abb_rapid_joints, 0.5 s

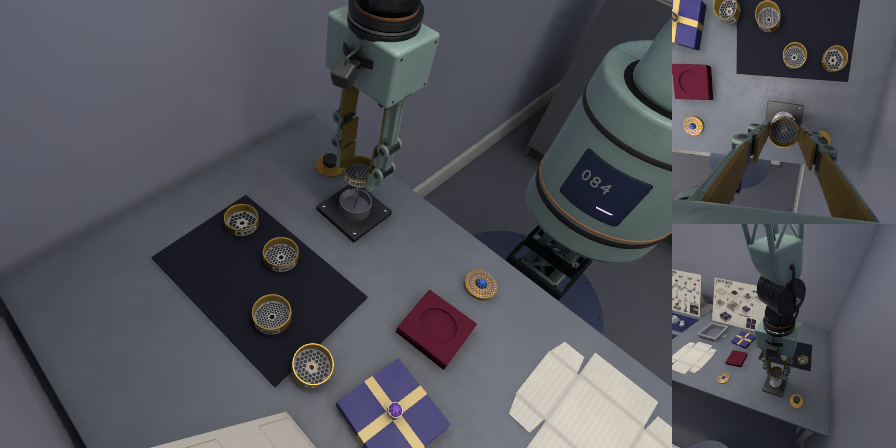R joints 31 34 133 0 13 -31, 502 -288 906, 0 0 -100, 0 -100 0, 57. Torso joints 152. Camera 920 43 1422, -46 -41 -79, -73 68 7
MoveAbsJ [31.3,34.2,132.7,-0.3,13.2,-30.8], vmax, fine, tool0;
g_MoveTo 56.7;
Set_torso [151.8];

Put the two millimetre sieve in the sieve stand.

MoveAbsJ [31.2,34.9,132.7,-0.4,12.4,-30.7], vmax, fine, tool0;
g_MoveTo 49.2;
